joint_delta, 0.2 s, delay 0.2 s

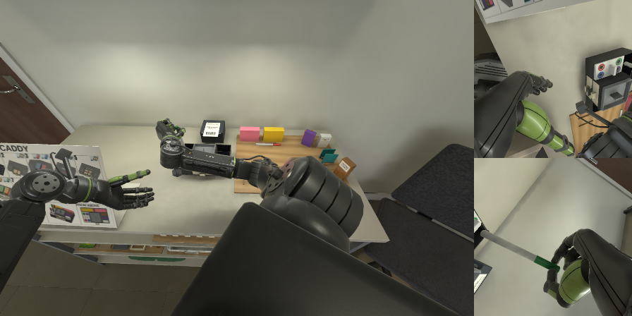R joints 25 36 -28 102 -32 -72 -14, 572 -423 197, 25 -95 -17, 97 25 0, 2, tips 17 34 106, 18 57 108, 6 45 62, -10 43 56, -22 42 51. L joints 66 3 -67 67 91 -74 109, 464 -178 178, -46 -85 -24, -28 -12 95, 96, tips 15 12 123, 21 -106 124, 4 -106 125, -13 -107 122, -28 -104 102. Torso joints 452. Base. Head -58 47. Camera 66 -70 621, 36 -58 -73, -85 -53 0

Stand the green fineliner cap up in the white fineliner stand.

R495498500497495504508498t500504499i501493495m500500501r500500500l501500500 L500500500499500500499500t500500500i500500500m500500500 B500500500
